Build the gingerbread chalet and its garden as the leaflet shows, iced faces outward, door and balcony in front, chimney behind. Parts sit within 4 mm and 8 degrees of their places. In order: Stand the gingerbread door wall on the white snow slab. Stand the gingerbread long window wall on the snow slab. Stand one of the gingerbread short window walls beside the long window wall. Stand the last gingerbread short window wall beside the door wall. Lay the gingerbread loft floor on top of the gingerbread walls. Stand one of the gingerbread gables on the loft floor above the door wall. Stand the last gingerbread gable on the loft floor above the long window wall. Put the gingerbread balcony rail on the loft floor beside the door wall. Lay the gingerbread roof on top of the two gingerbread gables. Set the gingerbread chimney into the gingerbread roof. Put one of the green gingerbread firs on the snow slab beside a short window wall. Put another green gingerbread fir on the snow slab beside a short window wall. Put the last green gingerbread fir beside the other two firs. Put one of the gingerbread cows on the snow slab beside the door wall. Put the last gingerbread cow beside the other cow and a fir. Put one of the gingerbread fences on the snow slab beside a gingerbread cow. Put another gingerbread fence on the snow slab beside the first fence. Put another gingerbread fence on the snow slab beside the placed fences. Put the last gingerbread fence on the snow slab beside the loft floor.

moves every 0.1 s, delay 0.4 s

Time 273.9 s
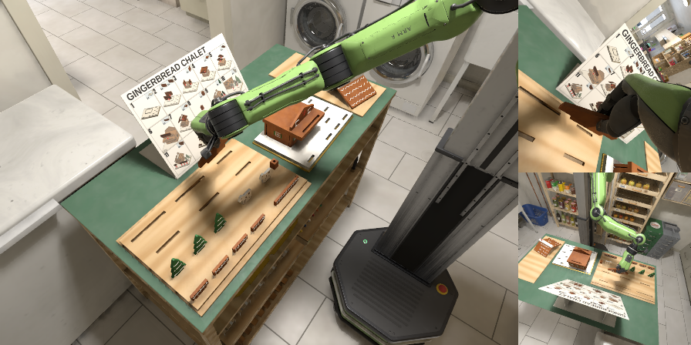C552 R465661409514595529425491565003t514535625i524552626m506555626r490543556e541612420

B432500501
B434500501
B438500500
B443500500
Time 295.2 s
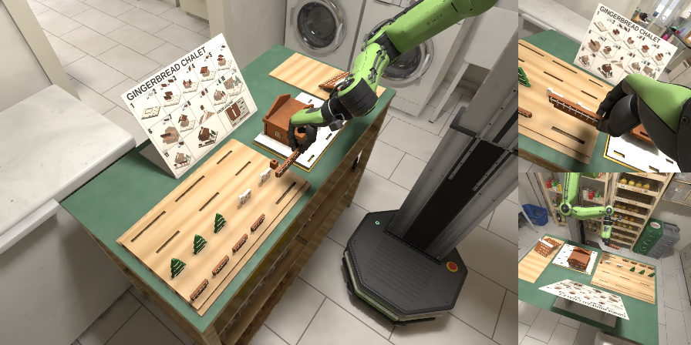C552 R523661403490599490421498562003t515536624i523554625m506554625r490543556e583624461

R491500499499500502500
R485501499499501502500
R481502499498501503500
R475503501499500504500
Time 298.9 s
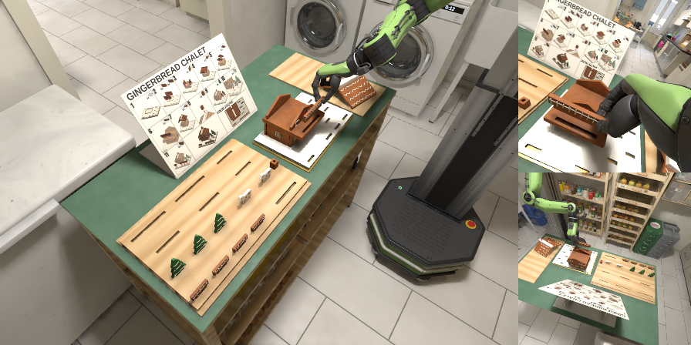C552 R545663457481598489420491559004t515535624i523554625m506554625r490543556e618620512

R501495501
R501494501500501501500
R501495501500501501500
R500496501
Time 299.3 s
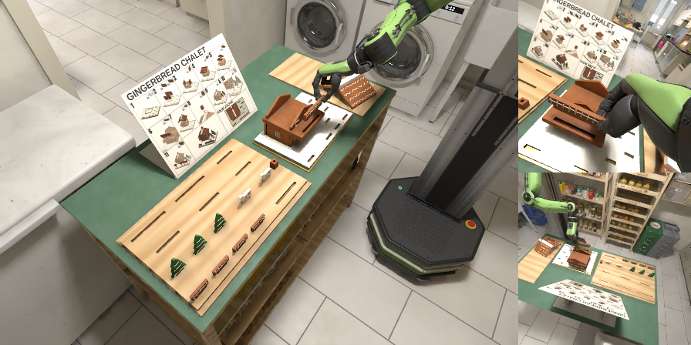C552 R545662458481598489420491559004t515535624i523554625m506554625r490543556e618620512

R500497500
hold
hold
hold
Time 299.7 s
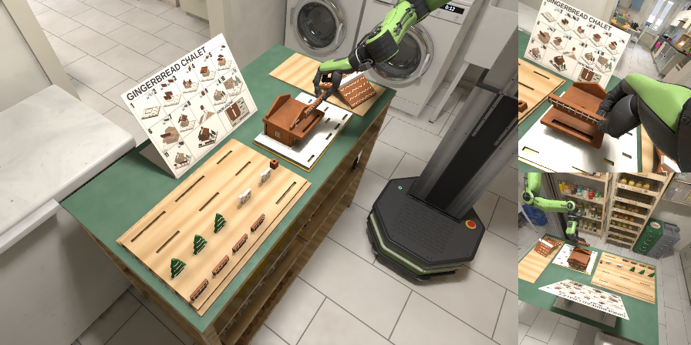C552 R545660458480597490421490560004t515535624i523554625m506554625r490543556e618620513

R500505500e500505499
R500513500e500514499
R500521500e500520499
R500524500e501523499
R500524500e500523499
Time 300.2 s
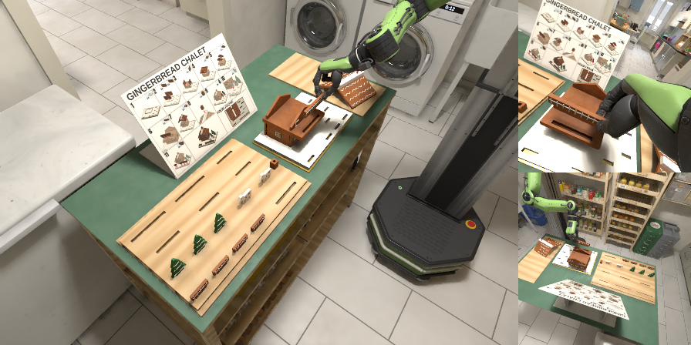C552 R545659458480597490421489560004t515535624i523554625m506554625r490543556e618619513

R501519499e499522499
R501511499e499515499
hold
hold
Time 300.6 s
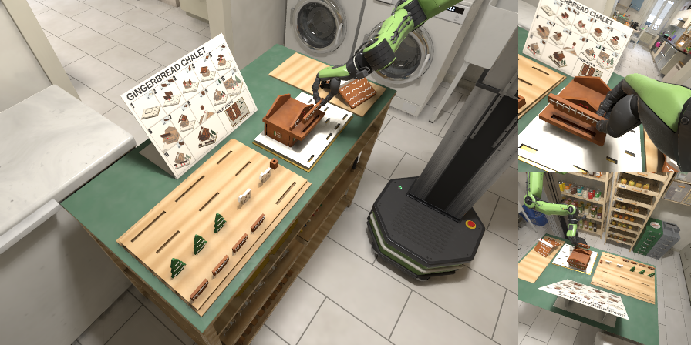C552 R545667458480597490421490560004t515535624i523554625m506554625r490543556e618627513

R500499500500500500500
hold
hold
R500501500
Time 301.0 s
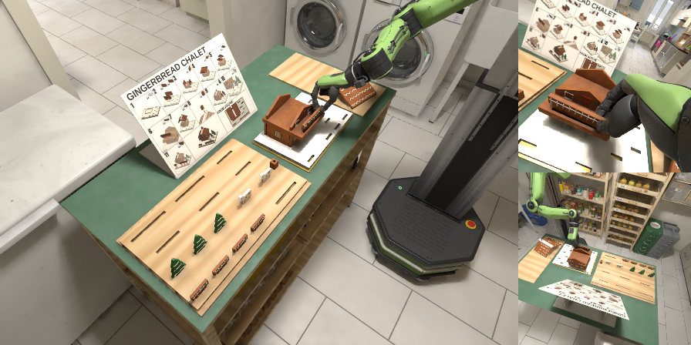C552 R545673458480597490421489560004t515535624i523554625m506554625r490543556e618633513

hold
R501501500
R500502500499500500500
hold
hold
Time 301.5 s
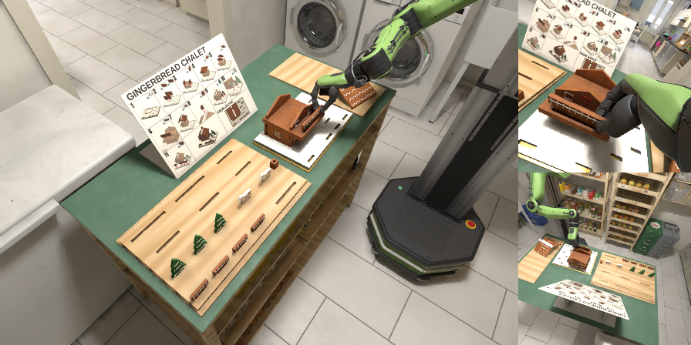C552 R545673458480597490421489560004t515535624i523554625m506554625r490543556e618633513

R501500499
hold
hold
hold
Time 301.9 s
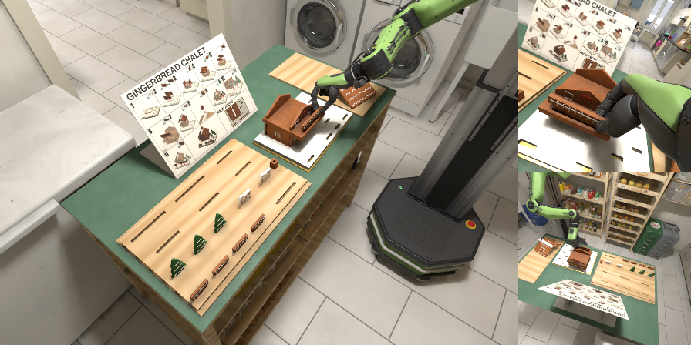C552 R545673458479597490421490560004t515535624i523554625m506554625r490543556e618633513

hold
R500501500
R500502500
R500503500e500503500
R500503500e499505500
R500503500e499505500
R500504500e500505500
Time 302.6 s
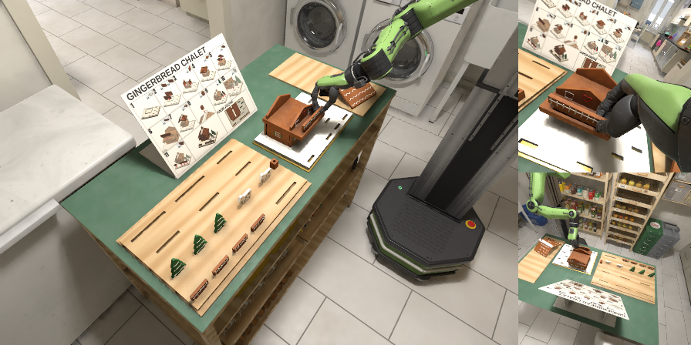C552 R545674458480597489421490560004t515535624i523554625m506554625r490543556e618633513

R500504500e500505500
R500504500e500505500
R500503500e500504500
R500503500e500504500
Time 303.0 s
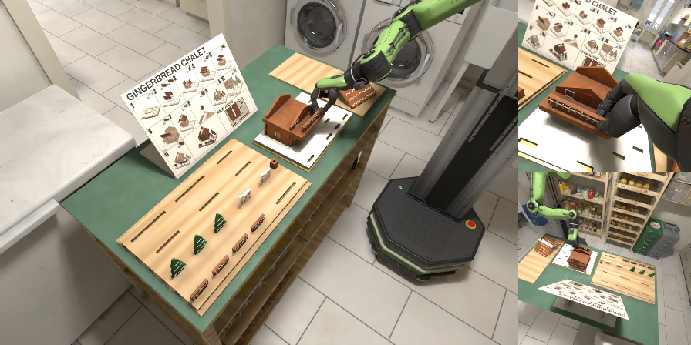C552 R545675458480597490421490560004t514535624i523554625m506554625r490543556e618635513

R500500500e500499500
R500499500
hold
hold
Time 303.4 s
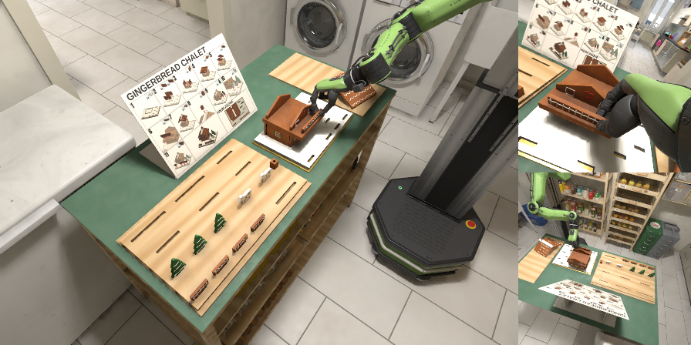C552 R545677458480597490421490560003t515535624i523554625m506554625r490543556e618636513

hold
Rt500506498i500497499m499496498
Rt500502500i500499500m500499500
Rt500499500i500501500m500501500
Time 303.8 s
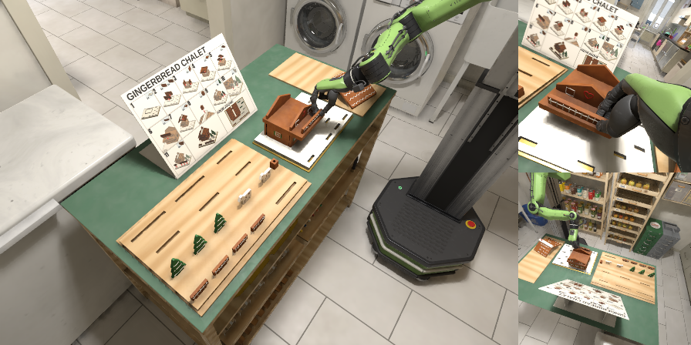C552 R545677458480597490421490560003t515535624i523554625m506554625r490543556e618636512

Rt500498500i500502500m500502500
Rt500497500i500503500m500503500
Ri500503500
Rt500499500
Rt500501500
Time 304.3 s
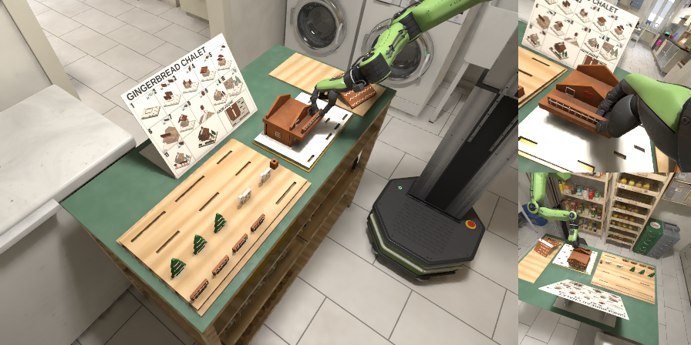C552 R545677458480597490421490560005t514534625i524555625m506555625r490543556e618636512

hold
hold
R500499500i500502500m500503500r500498504
R500495500e500495500
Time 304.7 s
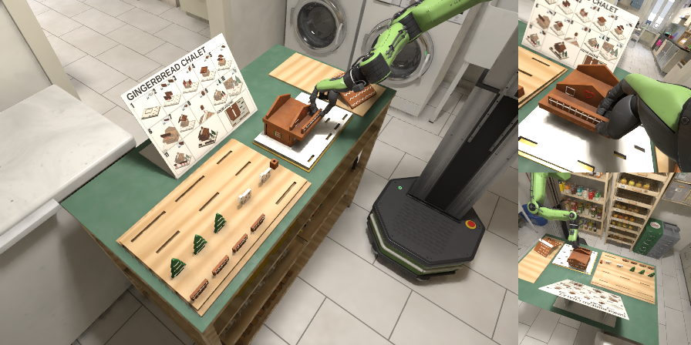C552 R545677458480597490421490560010t514532624i524558625m506557625r490543556e618636512

R500487500r500499505e500488500
R500480500r500499503e500481500
R500474500r500499504e499477501
R500472500t501500500r500499504e498476501
R500473500e499476501
R500476501r500500502e500477500
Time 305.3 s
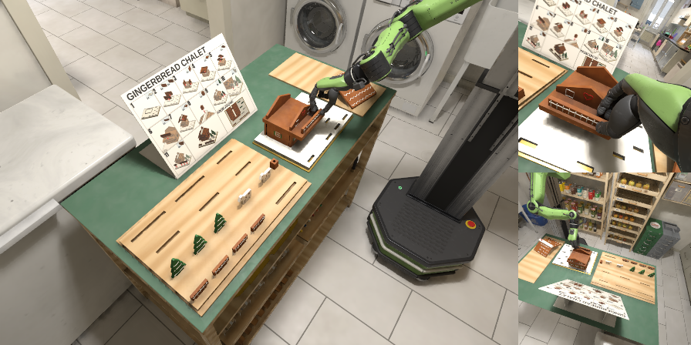C552 R545674458480597490421490560012t514533625i524560625m506560625r490541560e618634512

R500477501e500477500
R500478500e500478500
R500482500e501479500
R501489500e502486500
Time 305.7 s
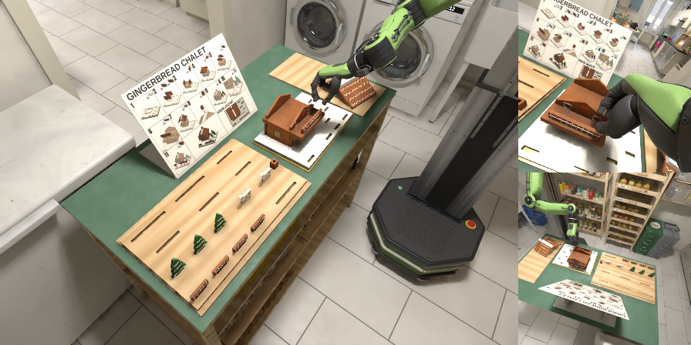C552 R545663458479597490421489560012t515533625i524560625m506560625r490540565e617623513

hold
hold
hold
hold
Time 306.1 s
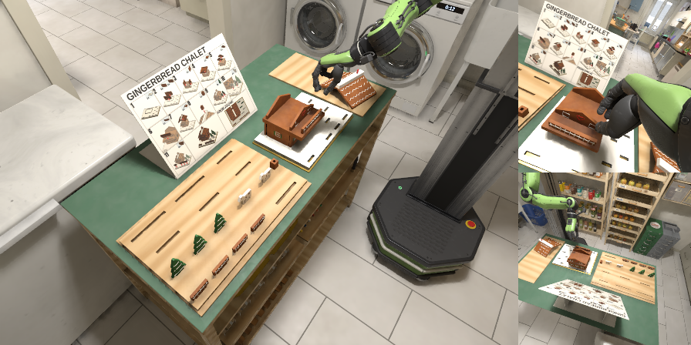C552 R545654458479597490421490560012t515533625i524560625m506560625r490540566e618614512

R499501500501501499500t500496500i500504500m500504500
R498502501502502498500t500488500i500513500m500513500
R497503502504503496500t500484500i500517500m500517500
R497504503505504495500
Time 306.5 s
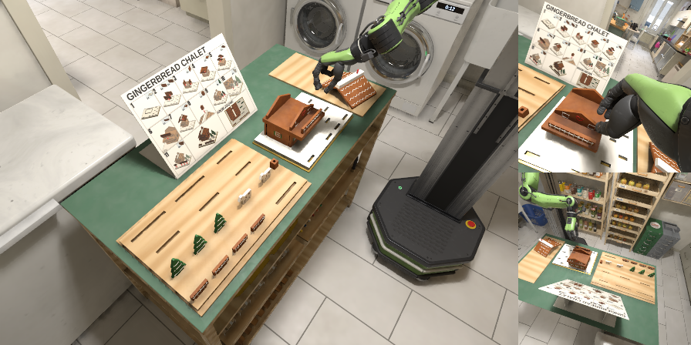C552 R545653458480597490421490560012t515533625i524560625m506560625r490540566e618612513

R495505503505505493500
R493505504505507492500
R491503503505508492500
R489502503504509492500
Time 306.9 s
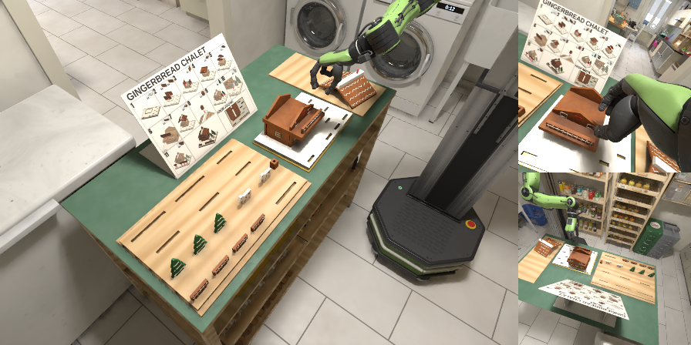C552 R544654459483598493422491562034t515523625i524571625m506572625r490540566e617613510

R489501502502509494500
R490499502500508497500
R491498502500506499500
R494498501500505499500
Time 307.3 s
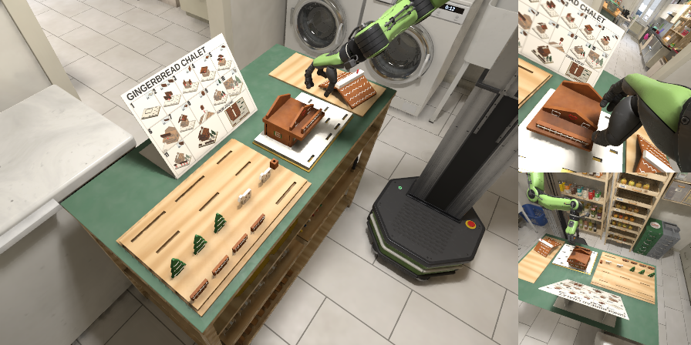C552 R542656460494600501428495569047t515516625i524578625m506578625r490540566e614615501

R497499500
hold
hold
hold
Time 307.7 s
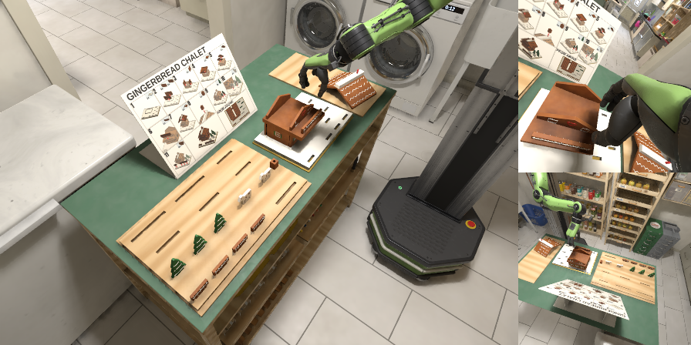C552 R537657461500600503436498577047t515516625i524578625m506578625r490540566e610613494

hold
B494500500
B483500500
B471500500
B460500500
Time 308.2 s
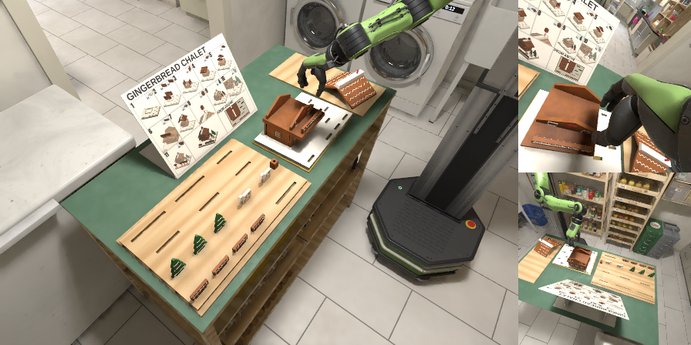C552 R536656461501600502438499578047t515516625i524578625m506578625r490540566e609613493

B451500499
B443500499
B438500499
R500500500500500500500 B434500500
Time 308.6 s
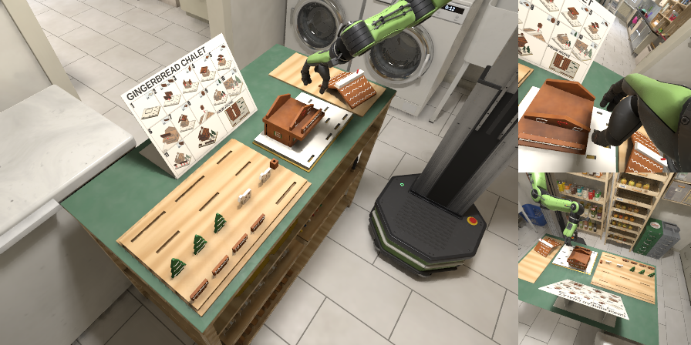C552 R541657467501600503438499578047t515516625i524578625m506578625r490540566e613613498

B433500500
B435500499
B439500499
B444500499
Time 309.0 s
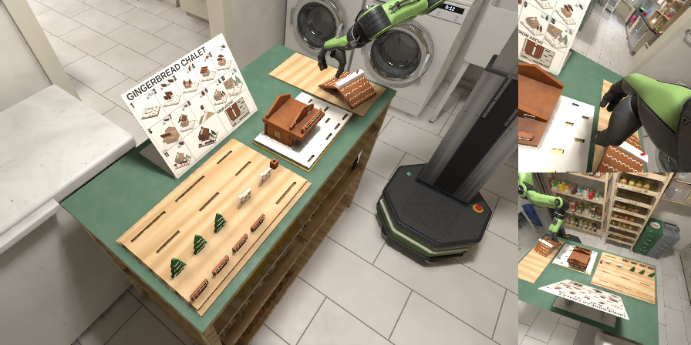C552 R557656488501600503438499578047t515516625i524578625m506578625r490540566e628613516

B452500500
B462500500
B473500500
B485500500
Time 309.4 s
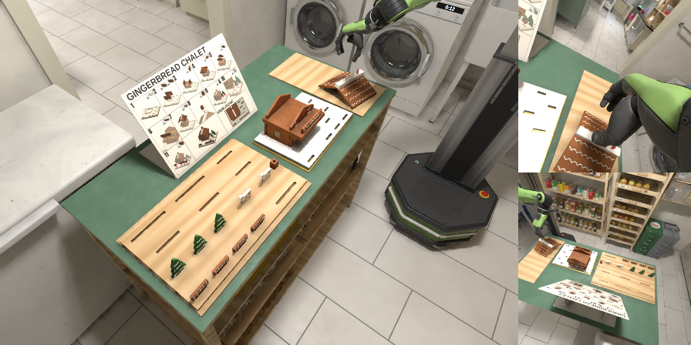C552 R574656510501600502438499578047t515516625i524578625m506578625r490540566e645613538

hold
hold
hold
hold
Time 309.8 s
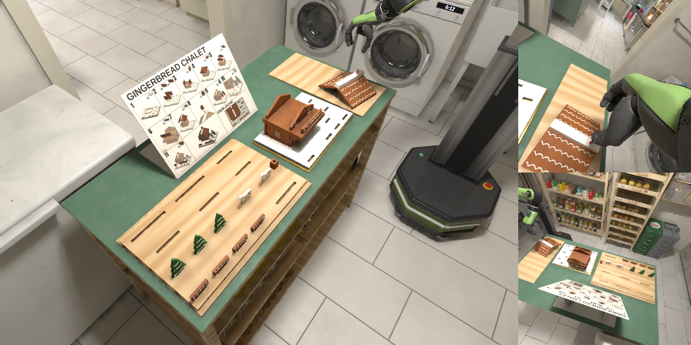C552 R584656522501600502438499578047t515516625i524578625m506578625r490540566e656613552

hold
R501498501
R500498499
R500497497
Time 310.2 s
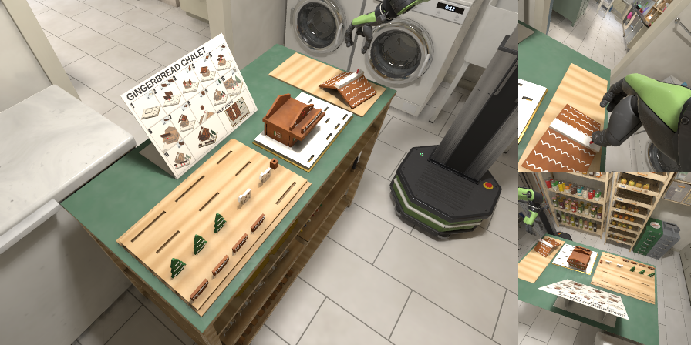C552 R583657521501600503438499578047t515516625i524578625m506578625r490540566e657613553

R500496497
R500495499
R501496500
hold
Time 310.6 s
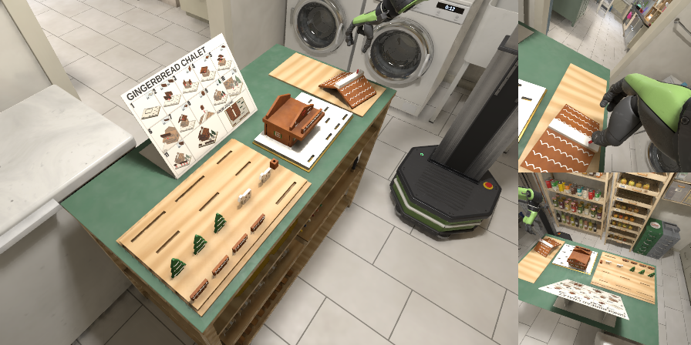C552 R583656521501600502438499578047t515516625i524578625m506578625r490540566e657613553

hold
hold
hold
R500500500
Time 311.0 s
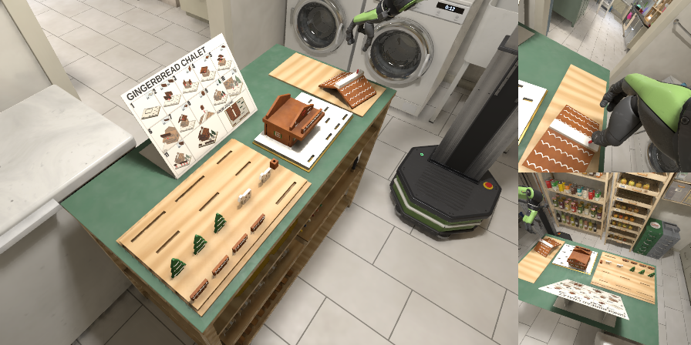C552 R584654521501600503438499578047t515516625i524578625m506578625r490540566e656613552

R500503500e500504500
R500509500e500510500
R500517500e500517500
R500522499e501521500
R500527499e501523500
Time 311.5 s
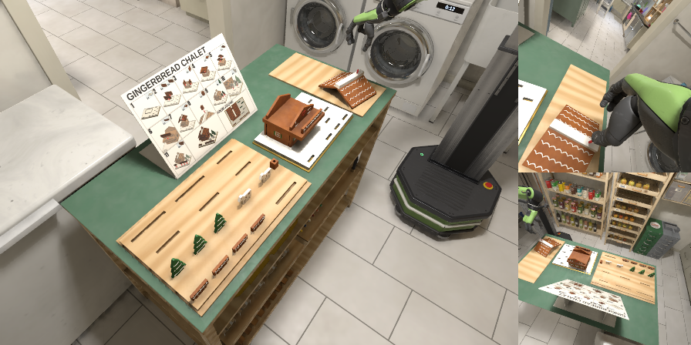C552 R584654521501600503438499578047t515516625i524578625m506578625r490540566e656613552

R500526500e501523500
R500524500e501523500
R500523499e500522500
R500523499e501523500
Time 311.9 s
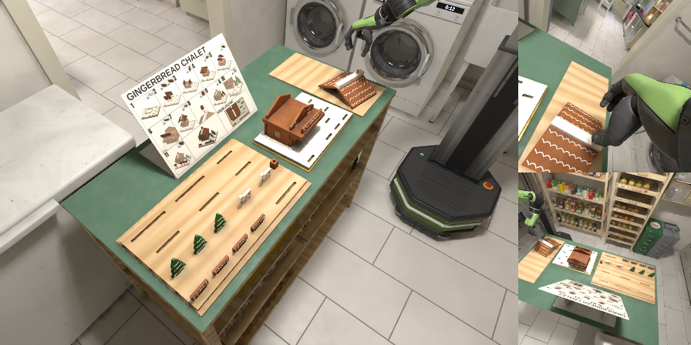C552 R584661521501600502438499578047t515516625i524578625m506578625r490540566e656619552

R500523499e501523500
R500522500e500522501
R500522500e500522501
R500523500e500522500
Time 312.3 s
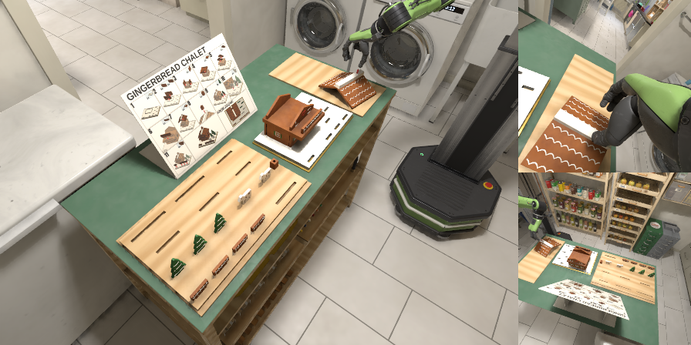C552 R583672521501600502438499578047t515516625i524578625m506578625r490540566e656629552

R500521499e500522500
R501515499e499520501
R500508500e499512501
R500502500
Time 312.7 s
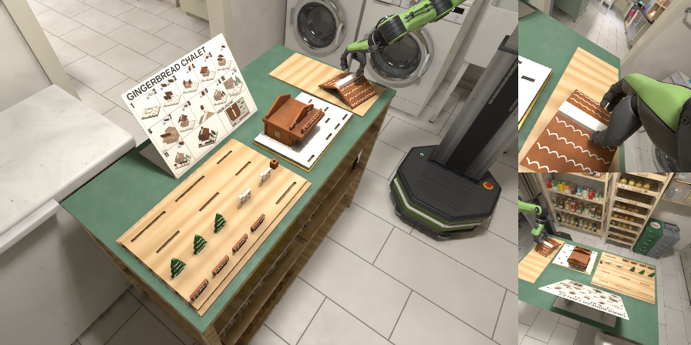C552 R583682521501600502438499578047t515516625i524578625m506578625r490540566e656639552

hold
R501500500
hold
hold
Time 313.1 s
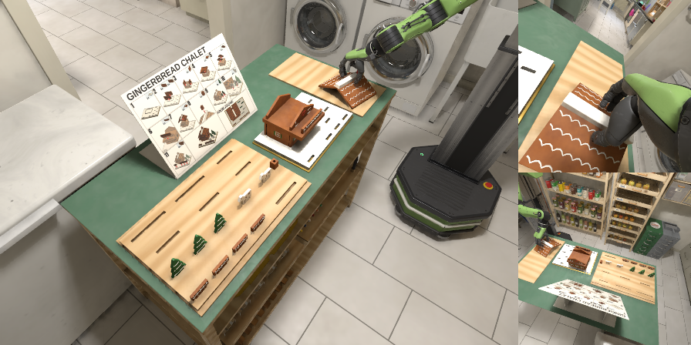C552 R583689521501600503438499578047t515516625i524578625m506578625r490540566e656647552

Rt500506500i500495500m500495500
hold
Rt500506500i500495500m500495500
Rt500505500i500495500m500495500
Rt500504500i500495500m500495500
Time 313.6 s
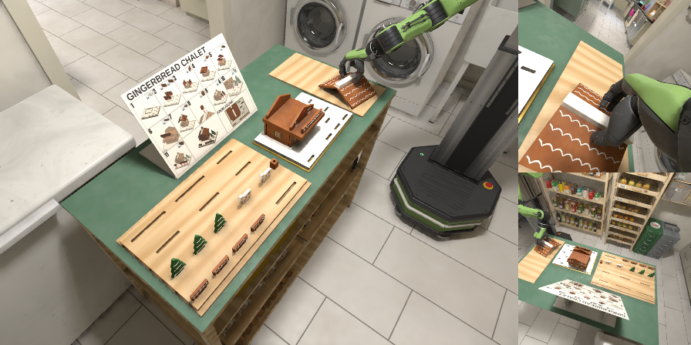C552 R583689521501600503438499578047t515516625i524578625m506578625r490540566e656647552

Rt500504500i500495500m500495500
Rt500505500i500495500m500495500
Rt500505500i500495500m500495500
Rt500505500i500495500m500495500
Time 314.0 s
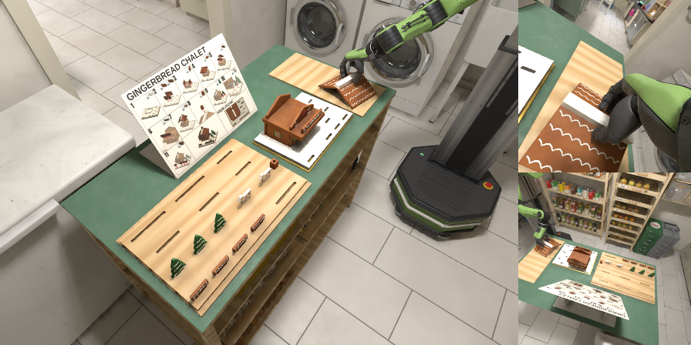C552 R584689521501600503438499578034t515523625i524572625m506572625r490540566e656647552

Rt500500499i500495500m500495500
Ri500495500m500494500
Rt500507498i499498499m500497498
Rt501515497i499497499m500497498r500500497
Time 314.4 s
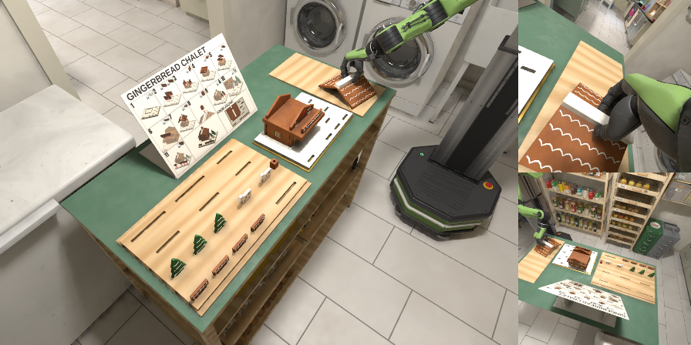C552 R584689521501600503438499578023t515527625i524565625m506565626r490540566e656647552

Rt502521495i499496498m500496497
Rt501518495i499494498m499494497r500500497
Rt501516495i499492497m499492496r500500497
hold
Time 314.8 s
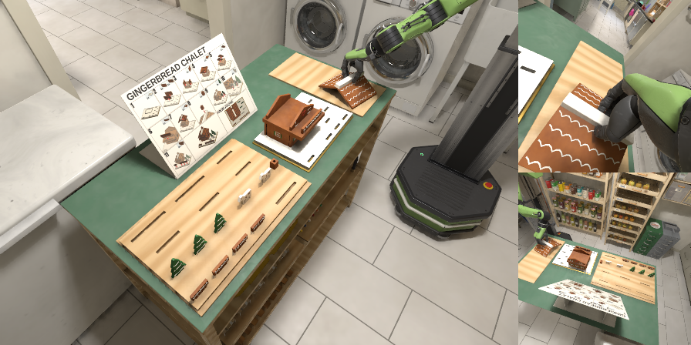C552 R583689521501600503438499578019t515527624i524561626m506561626r490540566e656647552

Rm500492497r500500497
hold
R500498500r500501497
R500492500e500492500
R500483500e500483500
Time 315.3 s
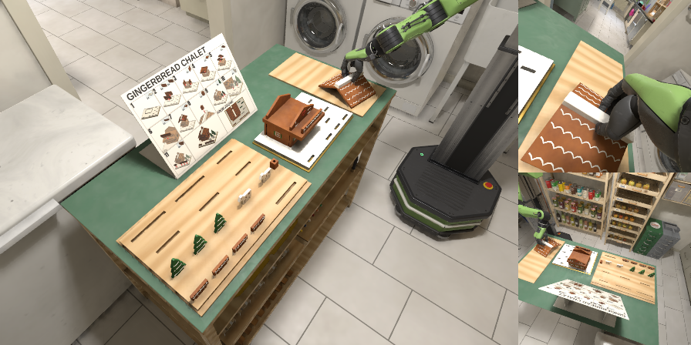C552 R583689521501600503438499578016t515531624i524563625m506563625r490540561e656647552

R501475500r500501498e500478501
R501471500e499477501
R501471500e499477501
R500475500e499477500
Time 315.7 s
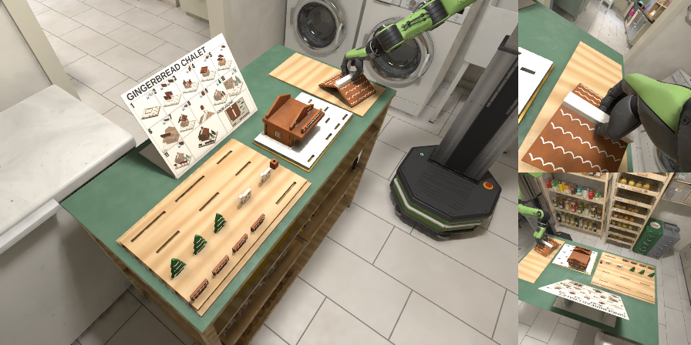C552 R583687521501600503438499578017t515531624i524563625m506563625r490541558e656646552

R500477500e500478500
R500477500e500478500
R500480500e501479500
R501488500e501484500
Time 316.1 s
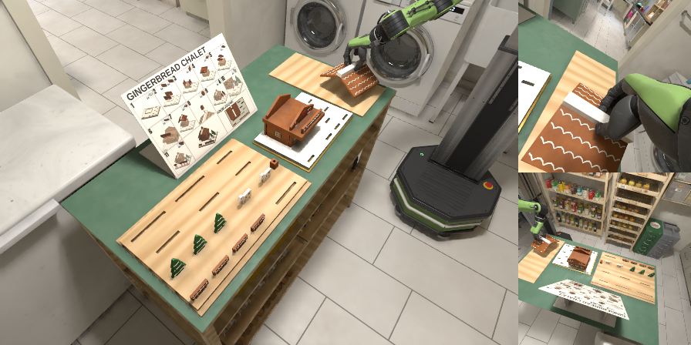C552 R584675521501600503438498578017t515531624i524563625m506563625r490542556e656636552

hold
hold
hold
hold
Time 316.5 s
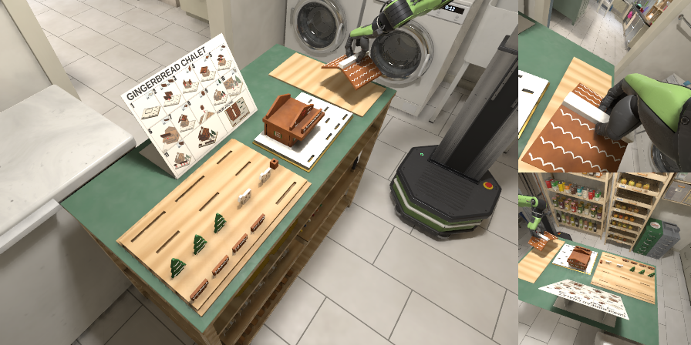C552 R583666521501600503438498578017t515531624i524563625m506563625r490542556e656626552

hold
R502498500500498501500
R503499501500496502500
R505500502501495502500
R506500503501493503500
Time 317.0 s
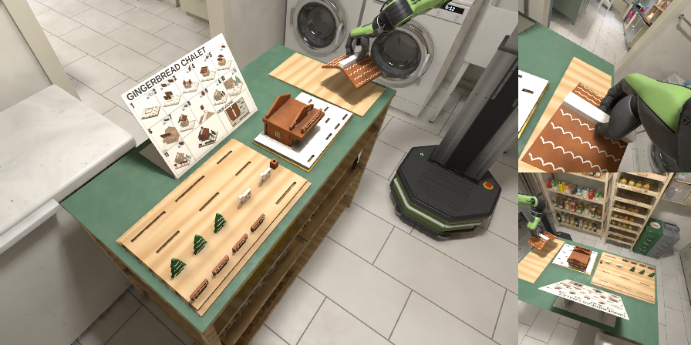C552 R583667521501600503438499578017t515531624i524563625m506563625r490542556e656625552

R508500502501491503500
R510500502501489504500
R510499503501488504500
R510499504502488504500
